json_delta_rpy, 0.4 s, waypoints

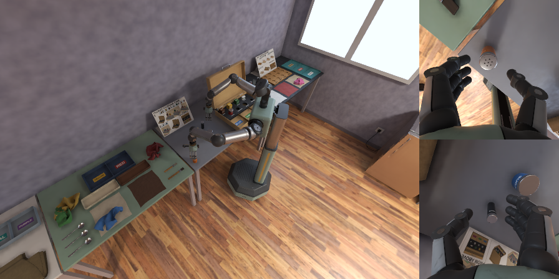R 583 -85 174, -1 0 -100, -25 97 0, 61, tips 0 -40 145, 23 39 147, 0 39 147, -23 39 147. L 560 397 129, 0 0 -100, 26 -97 0, 67, tips 0 43 145, 23 -42 147, 0 -42 147, -23 -42 147. Base. Camera 40 1375 1618, 23 -61 -76, -94 -34 -1

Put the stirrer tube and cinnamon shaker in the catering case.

{"right": {"position": {"x": 58.2, "y": 15.2, "z": -19.3}, "rotation": {"roll": 0.0, "pitch": -0.2, "yaw": 0.0}, "grip": 0.47, "thumb": {"thumb_x": 0.0, "thumb_y": 2.0, "thumb_z": 0.0}, "index": {"index_x": 0.0, "index_y": -2.0, "index_z": 0.0}, "middle": {"middle_x": 0.0, "middle_y": -2.0, "middle_z": 0.0}, "ring": {"ring_x": 0.0, "ring_y": -2.0, "ring_z": 0.0}}, "left": {"position": {"x": -1.1, "y": -0.3, "z": -38.2}, "rotation": {"roll": -0.1, "pitch": -0.1, "yaw": 0.0}, "grip": 0.51, "thumb": {"thumb_x": 0.0, "thumb_y": -1.1, "thumb_z": 0.0}, "index": {"index_x": 0.0, "index_y": 1.1, "index_z": 0.0}, "middle": {"middle_x": 0.0, "middle_y": 1.1, "middle_z": 0.0}, "ring": {"ring_x": 0.0, "ring_y": 1.1, "ring_z": 0.0}}}
